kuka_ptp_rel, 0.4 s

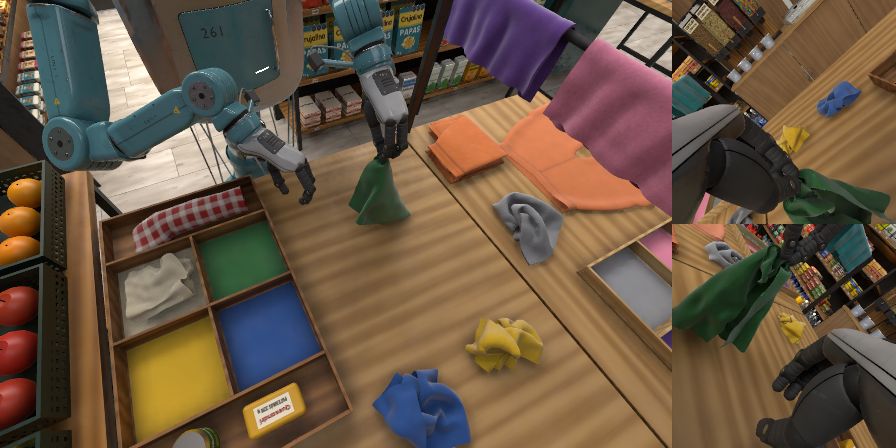R joints 49 25 -52 118 23 -78 30, 504 -44 902, 19 3 -98, 83 53 18, 31, tips 15 24 124, 21 70 125, 4 71 125. L joints 49 12 -32 115 6 -100 34, 561 116 982, 21 0 -98, -98 2 -21, 0, tips 14 -43 123, 19 -55 125, 4 -52 124. Torso joints 275. Base. Camera 858 -183 1379, -44 30 -85, 52 86 4

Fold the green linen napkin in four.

R: PTP_REL {A1 3.40, A2 -1.22, A3 -4.42, A4 -1.38, A5 3.92, A6 2.66, A7 -10.10}
R: GRIP(25.8)
R: SET_thumb({thumb_x -0.4, thumb_y -0.2, thumb_z 0.0})
R: SET_index({index_x 0.0, index_y -1.2, index_z 0.2})
R: SET_middle({middle_x 0.0, middle_y -2.3, middle_z 0.1})
